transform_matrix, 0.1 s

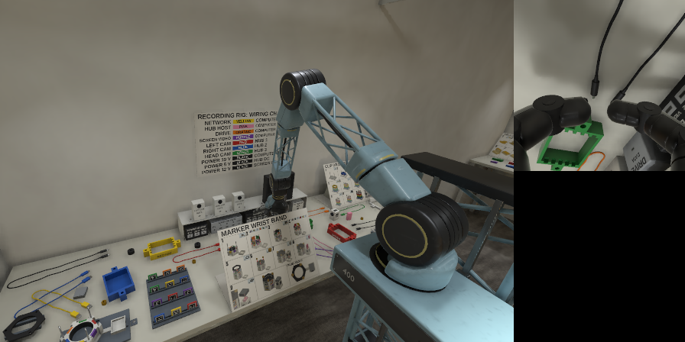R -10 -677 891, -13 -19 -97, 37 -92 13, 14, tips 0 -20 158, 30 124 157, 0 18 160, -30 123 159. Base. Camera 591 240 1636, -42 -82 -39, -90 44 5
matrix: 0.922 0.366 -0.127 -0.010 0.341 -0.922 -0.185 -0.677 -0.184 0.127 -0.975 0.891; gripper: 0.014; thumb: 0.000 -0.020 0.158; index: 0.030 0.124 0.157; middle: 0.000 0.018 0.160; ring: -0.030 0.123 0.159
base: 0.000 0.000 0.000

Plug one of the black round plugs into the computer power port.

matrix: 0.862 0.502 -0.069 -0.026 0.482 -0.854 -0.198 -0.688 -0.159 0.137 -0.978 0.881; ring: -0.030 0.126 0.155
